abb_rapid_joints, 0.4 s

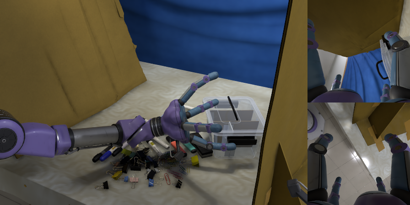R joints 0 57 104 94 -96 94, 537 -473 143, 26 17 -95, 59 -81 2, 195, tips 0 -110 179, 109 0 179, 0 109 179, -109 0 179. L joints 25 -11 49 135 -59 -96, 769 -55 191, 66 -69 30, -1 -41 -91, 195, tips 0 109 179, 146 0 158, 0 -110 179, -146 0 158. Camera 57 -548 708, 58 64 -50, 74 -67 0
T_ROB_R: MoveAbsJ [-0.4,57.3,103.7,93.7,-95.6,94.0], vmax, fine, tool0;
T_ROB_R: g_MoveTo 195.4;
T_ROB_R: Set_thumb [0.0,-109.6,178.9];
T_ROB_R: Set_index [109.4,-0.1,179.0];
T_ROB_R: Set_middle [0.0,109.4,179.0];
T_ROB_R: Set_ring [-109.4,-0.1,179.0];
T_ROB_L: MoveAbsJ [24.6,-11.4,49.1,135.0,-58.9,-96.2], vmax, fine, tool0;
T_ROB_L: g_MoveTo 195.4;
T_ROB_L: Set_thumb [0.0,109.3,178.8];
T_ROB_L: Set_index [145.7,0.0,157.6];
T_ROB_L: Set_middle [-0.1,-109.7,178.8];
T_ROB_L: Set_ring [-146.0,0.0,157.6];

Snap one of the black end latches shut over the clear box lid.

T_ROB_R: MoveAbsJ [-0.3,57.2,103.7,93.7,-95.7,94.0], vmax, fine, tool0;
T_ROB_L: MoveAbsJ [26.4,-10.6,45.9,141.6,-62.1,-95.1], vmax, fine, tool0;
T_ROB_L: g_MoveTo 194.8;
T_ROB_L: Set_thumb [0.0,109.1,178.8];
T_ROB_L: Set_index [145.9,0.0,157.4];
T_ROB_L: Set_middle [-0.1,-109.5,178.8];
T_ROB_L: Set_ring [-146.3,0.0,157.6];
